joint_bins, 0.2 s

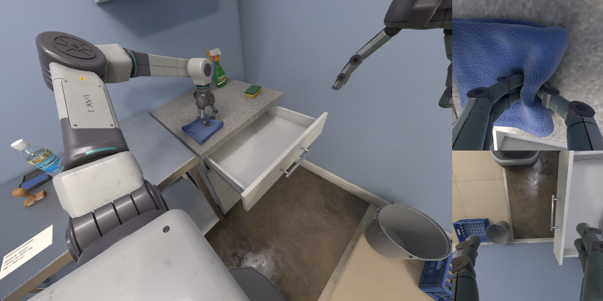R joints 142 1 -94 73 127 -98 -17, 556 97 1151, 0 0 -100, 0 100 0, 126, tips 0 -75 146, 12 74 147, -12 74 147. L joints -1 122 -17 80 -54 74 -18, 472 638 897, -15 0 -99, 99 1 -15, 14, tips 0 18 146, 12 -13 148, -12 -13 148. Torso joints 157. Camera 183 74 1321, 36 60 -72, 73 -66 -18

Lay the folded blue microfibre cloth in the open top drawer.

128 128 128 128 128 128 128 255 128 128 128 128 128 128 128 128 128 128 129 128 127 128 129 128 1 128 119 124 128 131 125 128 131 125 128
